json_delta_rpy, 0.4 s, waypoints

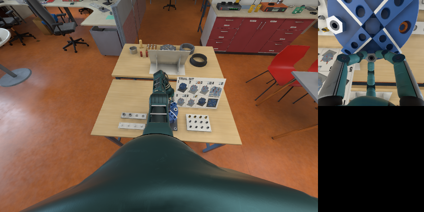R 585 -118 199, 0 -1 -100, 61 80 0, 24, tips 0 -19 153, 19 11 152, -17 10 152. Camera 99 -8 917, 52 -5 -85, -9 -100 0

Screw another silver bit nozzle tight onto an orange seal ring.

{"arm": {"position": {"x": 0.5, "y": 2.3, "z": 5.6}, "rotation": {"roll": 0.4, "pitch": 0.0, "yaw": 9.7}, "grip": 0.21, "thumb": {"thumb_x": 0.0, "thumb_y": -3.6, "thumb_z": -0.4}, "index": {"index_x": 3.4, "index_y": 2.2, "index_z": -0.1}, "middle": {"middle_x": -2.8, "middle_y": 1.5, "middle_z": 0.1}}}
